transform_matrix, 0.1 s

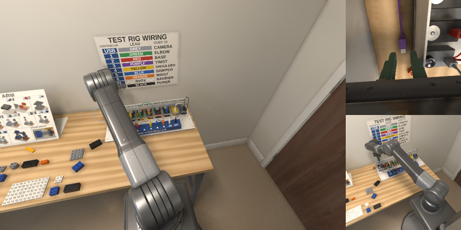R 770 202 75, -5 0 -100, -100 -4 5, 25. Base. Head -12 44. Camera -86 -15 755, 70 -15 -70, -21 -98 0
matrix: 0.043 -0.998 -0.051 0.770 -0.999 -0.043 0.000 0.202 -0.002 0.051 -0.999 0.075; gripper: 0.025
base: 0.000 0.000 0.000
head: -0.209 0.769

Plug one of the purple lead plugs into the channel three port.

matrix: 0.045 -0.998 -0.049 0.771 -0.999 -0.045 0.001 0.202 -0.003 0.049 -0.999 0.067
head: -0.207 0.767
